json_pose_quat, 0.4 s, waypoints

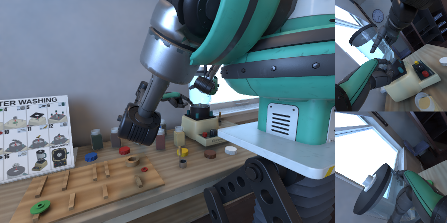R 511 -117 276, 99 -6 -9, -7 -100 -7, 96, tips -9 -20 114, 21 118 118, 3 113 122, -14 113 118, -31 106 101. L 495 8 149, 2 -50 -87, -7 86 -50, 0, tips 33 -78 94, 28 -106 123, 5 -41 64, -10 -38 59, -22 -37 55. Base. Camera -214 372 343, 90 -36 -24, -38 -92 -3
{"right": {"position": [0.511, -0.117, 0.276], "rotation": [0.003, -0.738, 0.049, -0.673], "gripper": 0.096, "thumb": [-0.009, -0.020, 0.114], "index": [0.021, 0.118, 0.118], "middle": [0.003, 0.113, 0.122], "ring": [-0.014, 0.113, 0.118], "little": [-0.031, 0.106, 0.101]}, "left": {"position": [0.495, 0.008, 0.149], "rotation": [0.003, -0.038, 0.965, -0.259], "gripper": 0.000, "thumb": [0.033, -0.078, 0.094], "index": [0.028, -0.106, 0.123], "middle": [0.005, -0.041, 0.064], "ring": [-0.010, -0.038, 0.059], "little": [-0.022, -0.037, 0.055]}, "base": [0.000, 0.000, 0.000]}

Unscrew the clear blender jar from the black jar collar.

{"right": {"position": [0.509, -0.118, 0.276], "rotation": [0.000, -0.740, 0.047, -0.671], "thumb": [-0.014, 0.007, 0.119], "index": [0.021, 0.109, 0.123], "middle": [0.004, 0.101, 0.124], "ring": [-0.013, 0.099, 0.122], "little": [-0.031, 0.097, 0.106]}, "left": {"position": [0.501, 0.007, 0.160], "rotation": [-0.135, -0.223, 0.910, -0.321], "index": [0.028, -0.109, 0.121]}}
